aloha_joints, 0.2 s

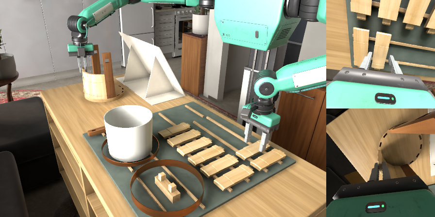R joints 94 55 -113 73 -82 70 129, 668 -496 140, 3 -1 -100, -92 39 -3, 10. L joints 80 61 -110 116 -108 67 -130, 469 310 48, 0 0 -100, -15 -99 0, 50. Torso joints 773. Base. Camera 1166 650 541, -59 -67 -45, -75 66 0
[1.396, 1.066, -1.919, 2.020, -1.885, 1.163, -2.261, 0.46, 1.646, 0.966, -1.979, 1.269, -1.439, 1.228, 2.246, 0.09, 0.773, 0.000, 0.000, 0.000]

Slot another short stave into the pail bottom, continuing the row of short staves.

[1.385, 1.062, -1.922, 2.013, -1.895, 1.154, -2.259, 0.46, 1.633, 0.960, -1.979, 1.263, -1.440, 1.216, 2.246, 0.00, 0.773, 0.000, 0.000, 0.000]
